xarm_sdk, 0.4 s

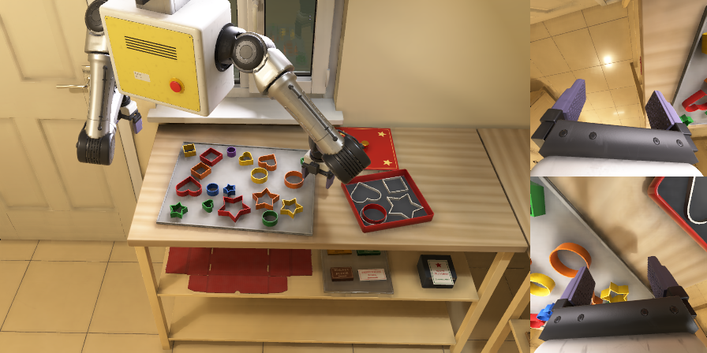R 196 -401 78, 0 0 -100, -17 -99 0, 83. L 111 324 148, 0 0 -100, 0 -100 0, 94. Base. Camera -1067 -747 1319, 66 29 -69, 40 -92 0
right.set_servo_cartesian([195.9, -401.4, 77.6, 179.9, -0.1, -9.9])
right.set_gripper_position(748)
left.set_servo_cartesian([110.9, 323.5, 148.0, -179.9, 0.0, 0.0])
left.set_gripper_position(850)
base.move(0.0, 0.0, 0.0)

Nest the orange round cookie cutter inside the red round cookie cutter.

right.set_servo_cartesian([207.3, -331.0, 74.1, 179.8, -0.2, -7.7])
left.set_servo_cartesian([111.2, 323.8, 148.2, -180.0, 0.0, 0.0])
